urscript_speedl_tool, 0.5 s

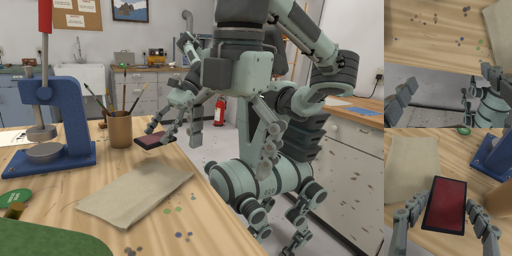R -96 263 627, -52 71 -46, -67 -1 74, 74. L 58 168 306, -1 100 0, -70 0 71, 116. Camera 338, 1 36 93, 100 -4 0

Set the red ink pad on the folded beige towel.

speedl(in_tool([0.118, -0.168, 0.131, 0.45, -0.01, -0.43]), a=5) # right
rq_move(122) # right
speedl(in_tool([0.000, 0.000, 0.000, 0.00, 0.00, 0.00]), a=5) # left
rq_move(0) # left
